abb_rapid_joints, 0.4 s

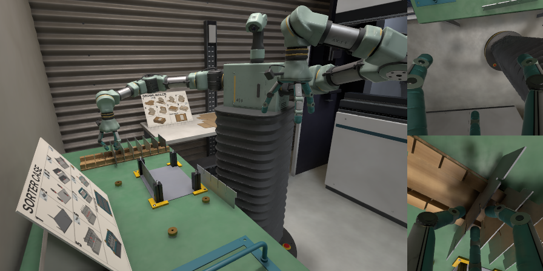R joints 86 66 -98 69 -116 94 -1, 491 -558 70, 0 0 -100, -91 41 0, 37, tips 0 -27 146, 23 13 147, -23 13 147. L joints 112 58 -80 123 -115 136 -70, 361 270 321, 0 0 -100, 0 -100 0, 142, tips 0 82 147, 71 -41 147, -71 -41 147. Torso joints 405. Base. Camera 1041 464 472, -75 -58 -32, -61 79 -3
T_ROB_R: MoveAbsJ [85.9,66.4,-97.9,69.3,-115.7,93.7,-1.2], vmax, fine, tool0;
T_ROB_R: g_MoveTo 37.0;
T_ROB_R: Set_thumb [0.0,-26.6,146.5];
T_ROB_R: Set_index [23.1,13.5,146.6];
T_ROB_R: Set_middle [-22.8,13.0,146.8];
T_ROB_L: MoveAbsJ [111.7,57.6,-79.8,123.1,-114.6,135.6,-70.3], vmax, fine, tool0;
T_ROB_L: g_MoveTo 142.1;
T_ROB_L: Set_thumb [0.0,82.0,146.6];
T_ROB_L: Set_index [71.1,-41.0,146.5];
T_ROB_L: Set_middle [-71.1,-41.0,146.5];
Set_torso [405.1];
Set_base [0.0,0.0,0.0];

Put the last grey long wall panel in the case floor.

T_ROB_R: g_MoveTo 20.1;
T_ROB_R: Set_thumb [0.0,-17.6,146.5];
T_ROB_R: Set_index [15.8,9.4,146.6];
T_ROB_R: Set_middle [-14.3,8.0,146.8];
